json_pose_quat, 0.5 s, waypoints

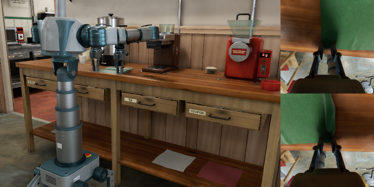R 434 -85 918, 0 0 -100, 7 -100 0, 22. L 418 124 918, -1 0 -100, 7 -100 0, 22. Base. Camera -1061 -1145 1226, 83 49 -25, 51 -86 1
{"right": {"position": [0.434, -0.085, 0.918], "rotation": [0.001, 0.999, 0.035, -0.001], "gripper": 0.022}, "left": {"position": [0.418, 0.124, 0.918], "rotation": [0.002, -0.999, -0.037, 0.003], "gripper": 0.022}, "base": [0.000, 0.000, 0.000]}

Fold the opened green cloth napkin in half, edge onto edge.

{"right": {"position": [0.434, -0.085, 0.914], "rotation": [0.000, 0.999, 0.034, 0.000]}, "left": {"position": [0.418, 0.123, 0.914], "rotation": [0.002, -0.999, -0.037, 0.002]}}
